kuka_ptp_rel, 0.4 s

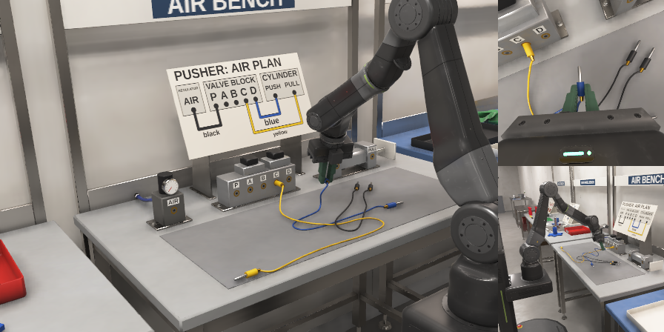R joints -6 30 94 -13 38 32, 589 -36 74, 32 -10 -94, -29 -96 0, 13. Torso joints 363. Base. Camera -533 928 583, 80 -51 -30, -55 -83 -5

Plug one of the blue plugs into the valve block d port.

PTP_REL {A1 -0.21, A2 6.31, A3 -8.66, A4 7.68, A5 0.51, A6 -20.07}
GRIP(0.0)
